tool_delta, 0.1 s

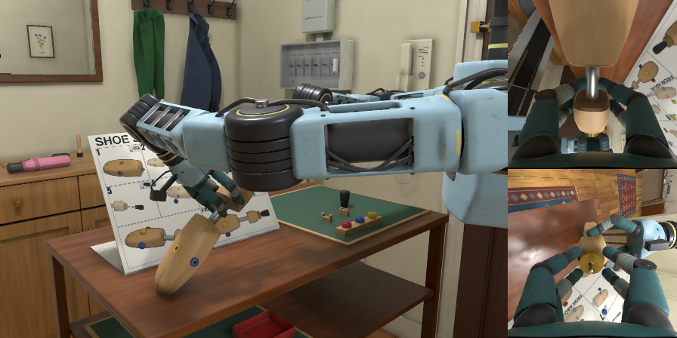R -6 193 858, -60 64 -47, -63 -75 -22, 28, tips 18 -22 131, 19 22 131, -19 23 131, -19 -22 131. L -59 240 818, 56 76 33, -57 6 82, 11, tips 19 14 130, 19 -14 130, -19 -32 131, -19 31 131. Base. Camera 387, 0 21 98, 100 0 0

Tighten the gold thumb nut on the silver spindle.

R499500500500500500494t500505500i500495500m500495500r500505500 L500500499500500500489t500482492i500527486m501532489r501467487 B500500500
